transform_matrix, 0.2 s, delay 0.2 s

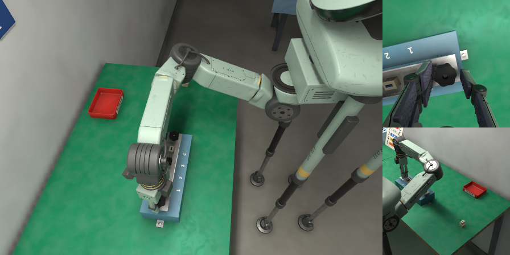R 633 316 98, 0 0 -100, 36 93 0, 44. Base. Camera 528 599 857, 1 -58 -81, -100 0 -2
matrix: -0.932 0.363 -0.005 0.633 0.363 0.932 0.003 0.316 0.005 0.001 -1.000 0.098; gripper: 0.044
base: 0.000 0.000 0.000

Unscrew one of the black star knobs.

matrix: -0.418 0.908 -0.003 0.632 0.908 0.418 0.001 0.316 0.002 -0.003 -1.000 0.099; gripper: 0.004
